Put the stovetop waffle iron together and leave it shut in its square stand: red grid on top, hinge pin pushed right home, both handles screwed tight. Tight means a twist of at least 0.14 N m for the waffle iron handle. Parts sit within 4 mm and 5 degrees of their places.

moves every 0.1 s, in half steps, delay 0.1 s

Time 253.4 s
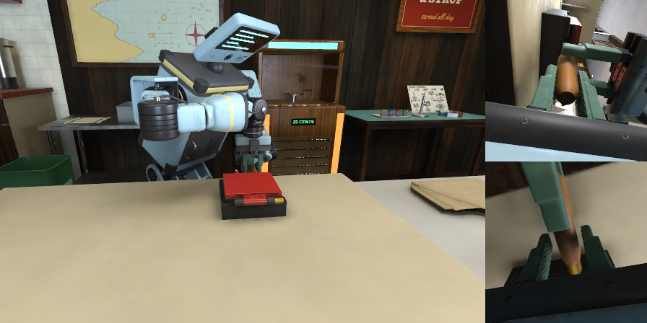C519 R507583469500600500599500510038e447528421 L507580475511500401493400499024e532602596

hold
hold
L500498500500500500497
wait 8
L500498500500500497500
L500498500501500489500
L500500500501500480500
L500500500501500477500
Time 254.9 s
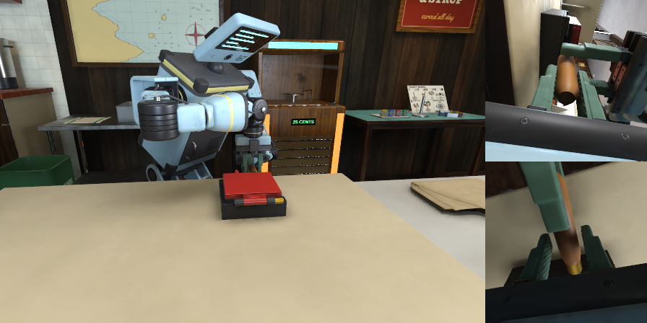C519 R507583469500600500599500510038e447528421 L507580475511500401489401499024e533602596

L501498499503500479500
L500498500501500483500
L500498500501500489500
L500498500501500492500
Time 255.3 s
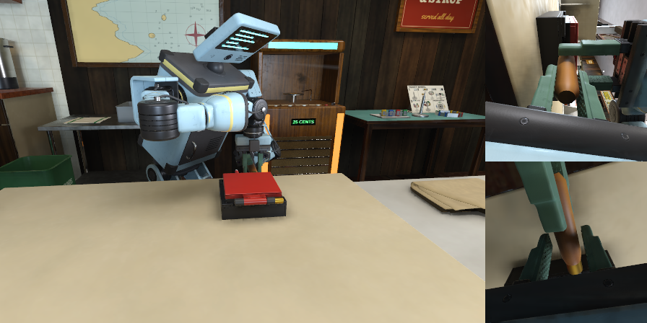C519 R507583469500600500599500510038e447528421 L507580475511500401475403497024e536600595

L500498500501500492500
L500498500501500492500
L500498500501500492500
L500498500501500492500
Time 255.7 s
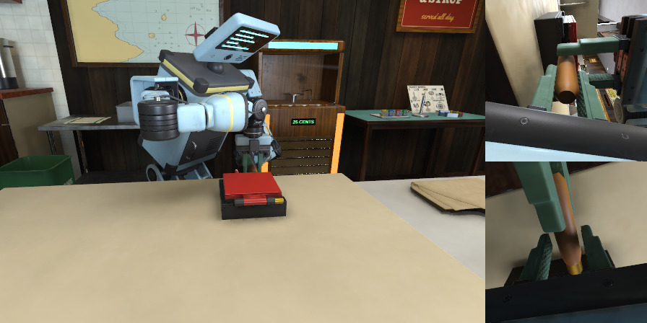C519 R507583469500600500599500510038e447528421 L507580475511500401469405496024e537600594

L500500500499500493500
L500500500500500500500
hold
hold
